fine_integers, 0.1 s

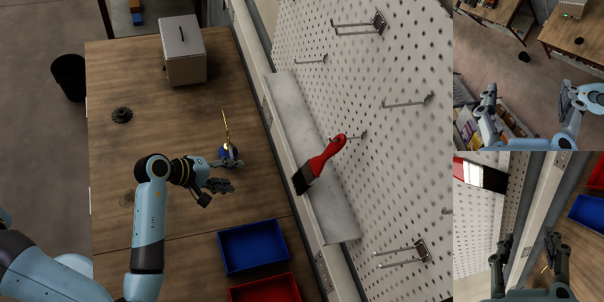R 486 -542 478, 65 -57 -51, -55 10 -83, 59. L 256 496 815, 60 23 -77, -20 -89 -42, 104. Camera 53 -756 1344, 47 26 -84, 53 -84 4
48638,-54190,47799,-13567,21120,-13816,5892,25576,49559,81542,-26256,4556,-8263,10398

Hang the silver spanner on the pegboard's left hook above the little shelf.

47931,-53108,45767,-11667,21850,-12791,5893,25546,49564,81545,-26252,4555,-8270,10400
